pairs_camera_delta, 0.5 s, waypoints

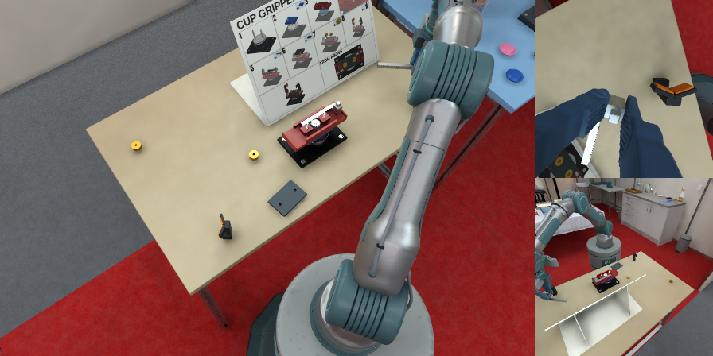R 409 -292 1147, 0 44 90, -6 89 -44, 19. Base. Camera 991, 0 -45 -89

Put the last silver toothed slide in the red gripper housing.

position x=-120 y=+31 z=-94 rotation rx=-0.6 ry=+20.2 rz=+40.5 grip=-19 | base forward=+0 left=+0 turn_left=+0.0
